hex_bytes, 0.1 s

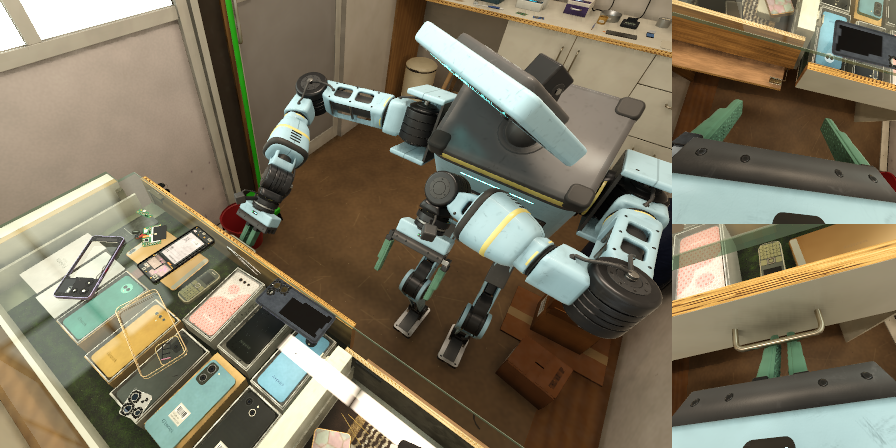R -235 771 621, -44 72 -54, -78 -1 62, 11. L 160 634 433, -35 82 -45, -79 0 61, 110. Camera 793, 2 73 68, 100 -3 0

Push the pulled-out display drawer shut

8577FD8627ED81E818E728007FF800800800800000
